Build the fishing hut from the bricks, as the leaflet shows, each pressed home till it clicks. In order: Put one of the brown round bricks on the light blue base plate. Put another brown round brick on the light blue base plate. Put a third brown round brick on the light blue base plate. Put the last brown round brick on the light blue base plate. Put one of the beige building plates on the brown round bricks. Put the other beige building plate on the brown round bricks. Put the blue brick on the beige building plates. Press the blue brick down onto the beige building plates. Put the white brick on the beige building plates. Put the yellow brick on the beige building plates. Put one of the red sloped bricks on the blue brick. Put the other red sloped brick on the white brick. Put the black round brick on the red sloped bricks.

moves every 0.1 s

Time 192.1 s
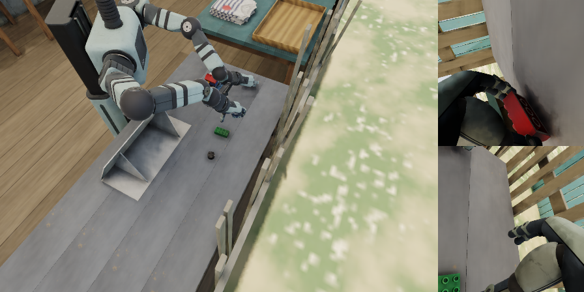C559 R517705412500600500592500539078t513494604i520585605m505585605r492534555e446626361 L541730491517564575403500523059t513496605i520425605m505425605r491464547e471657495

Lt500501500i500499500m500499500
L498501502
Li500499500m500499500
Lt500501500i500499500m500499500
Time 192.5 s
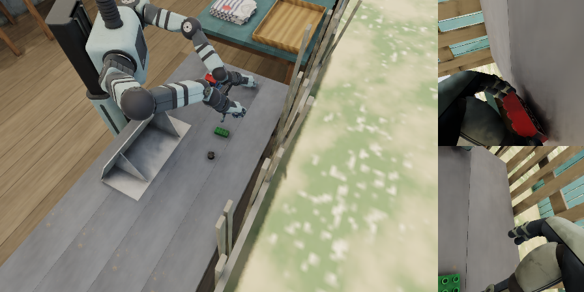C559 R517705412500600500592500539078t513494604i520585605m505585605r492534555e446626361 L541731491517564575403499523062t513498605i520423605m505423605r491464547e471657495

Lt500502500i500497500m500497500
hold
Lt500502500r500501501
Lr500501504
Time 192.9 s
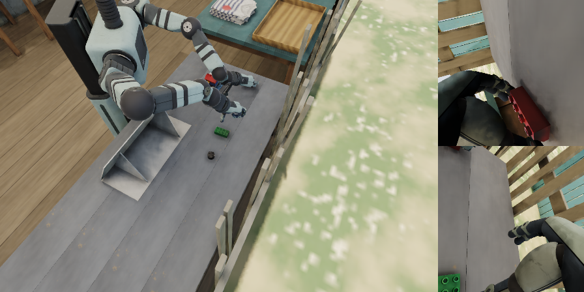C559 R517705412500600500592500539078t513494604i520585605m505585605r492534555e446626361 L541730491517564575403499523067t512500605i520420605m505420605r491464547e471657495

Lt500502500i500499500m500499500r500502505
Lt500505500i500496500m500496500r500502505
Lt500507499i500495500m500493500r500501505
Li500494500
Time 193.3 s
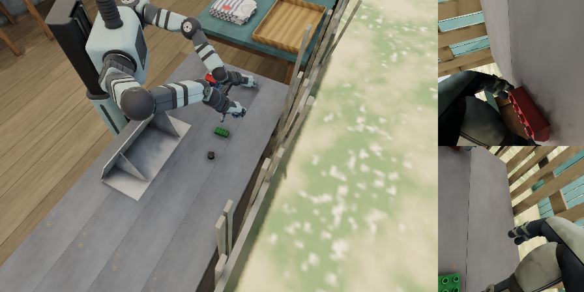C559 R517705412500600500592500539078t513494604i520585605m505585605r492534555e446626361 L541730491517564575403499523077t512506604i520416605m505415605r491467554e471657495

Lt500503500
Lr500500501
hold
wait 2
L499498501
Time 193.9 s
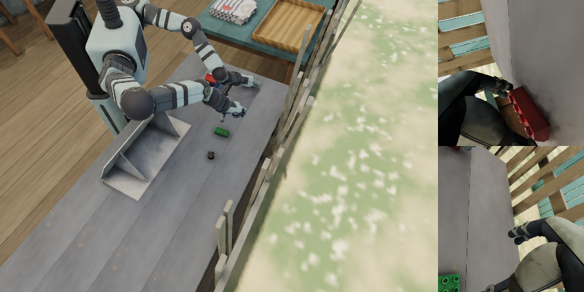C559 R517705412500600500592500539078t513494604i520585605m505585605r492534555e446626361 L541730491517564575403499523081t512508604i520413605m505413605r491466555e471657495

hold
L499496500
L498494499499500500500
L498493500493500501500
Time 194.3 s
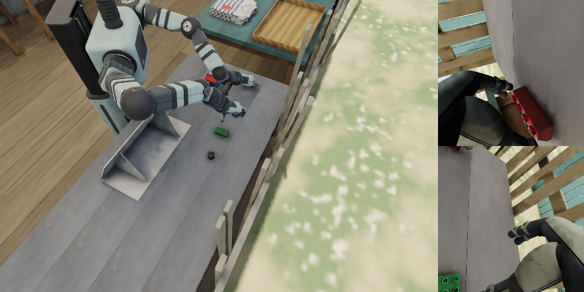C559 R517705412500600500592500539078t513494604i520585605m505585605r492534555e446626361 L541729491517564575403499523081t512508604i520413605m505413605r491466555e471656495

L499494502487500503500
L500494504483500504500
L500494504483500504500
L500493503483500504500
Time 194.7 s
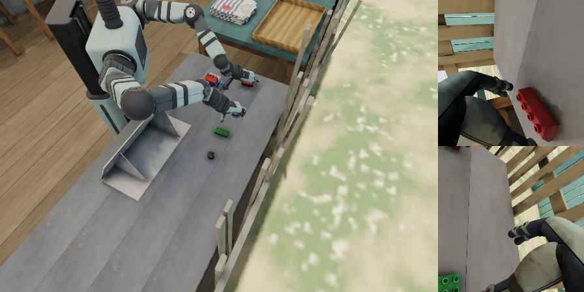C559 R517705412500600500592500539078t513494604i520585605m505585605r492534555e446626361 L541727491514579559403500523081t512508604i520413605m505413605r491466555e474647507

L499494502483500504500
L499494503483500504500
L499495504483500504500
L500494504483500504500
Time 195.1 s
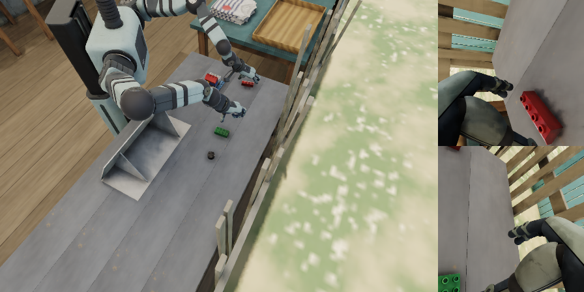C559 R517705412500600500592500539078t513494604i520585605m505585605r492534555e446626361 L541726491509592539403500523081t512508604i520413605m505413605r491466555e475642520

L499495504483500504500
L499495503483500504500e498501534
L499496503483500504500e498506533
L499496504483500504500
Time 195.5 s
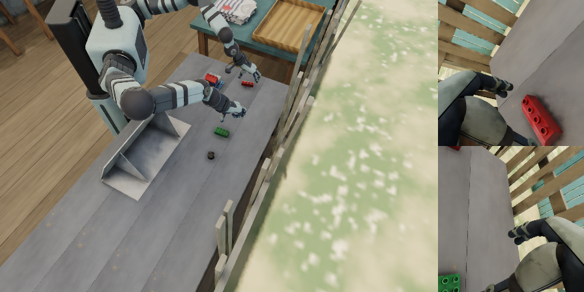C559 R517705412500600500592500539078t513494604i520585605m505585605r492534555e446625361 L541724492503599515403500523081t512508604i520413605m505413605r491466555e475641534

L499496504484500503500
L500496503490500502500
hold
L499499500499500500500
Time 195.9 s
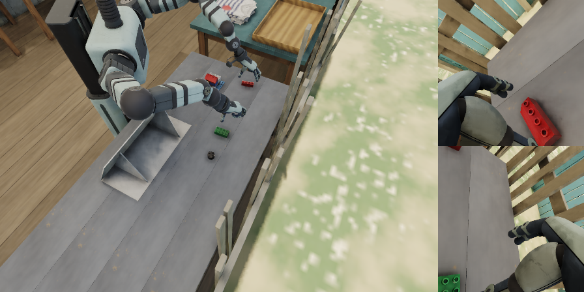C559 R517705412500600500592500539078t513494604i520585605m505585605r492534555e446626361 L541723492500600500403500523081t512508604i520413605m505413605r491466555e473643542

hold
hold
L499509503
L500517504t500497500i500501500m500503500
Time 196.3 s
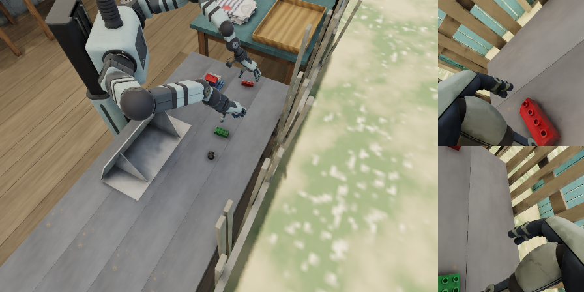C559 R517705412500600500592500539078t513494604i520585605m505585605r492534555e446626361 L541724492500600500403500523081t512508604i520413605m505413605r491466555e473643542

L500520504t500496500i500504500m500504500
L500516501t500492502i500503501m500504501
L499511501t500499500i500501500m500502500
L499505501t500497500i500503500m500504500
